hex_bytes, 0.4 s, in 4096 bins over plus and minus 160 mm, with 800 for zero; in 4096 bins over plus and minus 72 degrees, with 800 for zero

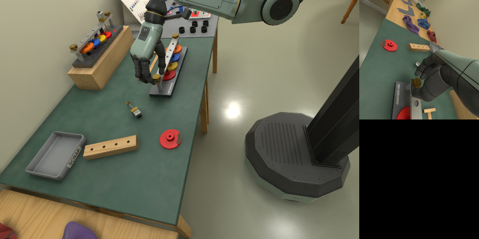R -144 393 519, -1 100 1, -64 0 -77, 35, tips 19 29 148, 31 83 150, 8 83 150, -13 49 80. Base. Camera 1310, -12 78 61, 99 15 0

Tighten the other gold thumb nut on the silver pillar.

81080B8028027FC49AB1E800800800800800800800800800800800800800800800
